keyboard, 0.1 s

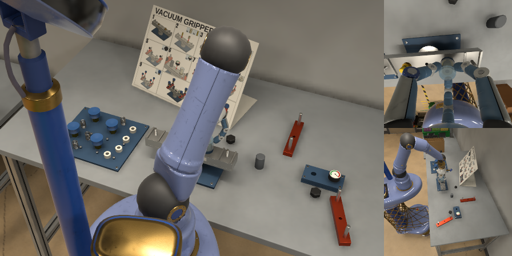R 56 1008 1032, 0 100 0, 54 0 -84, 29, tips 0 -24 147, 18 11 147, -20 12 147. Base. Camera 1145, 1 68 73, 100 -1 0

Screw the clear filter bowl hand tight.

> f1 thumb 0 -7 2 index 11 3 4 middle -9 9 4
